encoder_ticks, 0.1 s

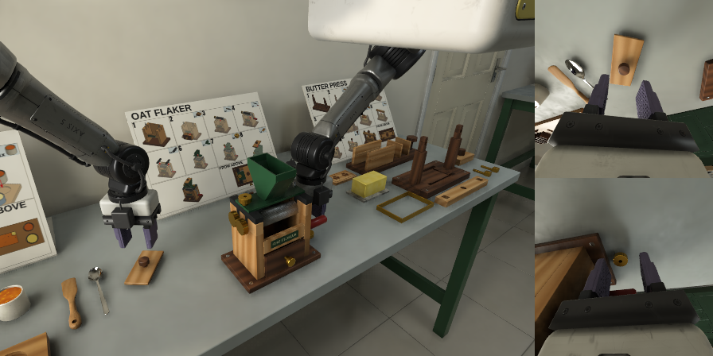R joints 56 21 -120 98 -134 59 -82, 308 -74 904, 0 0 -100, 1 -100 0, 46. L joints 70 43 -128 93 -116 41 -149, 411 298 936, 0 0 -100, -59 -81 0, 44. Torso joints 702. Base. Camera -189 381 1349, 74 -50 -45, -56 -83 -1
2679,2285,680,3158,519,2720,1118,46,2844,2542,590,3104,729,2519,349,44,702,0,0,2048

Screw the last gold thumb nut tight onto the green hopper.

2674,2282,680,3147,517,2714,1116,46,2844,2542,590,3104,728,2519,349,44,702,0,0,2048
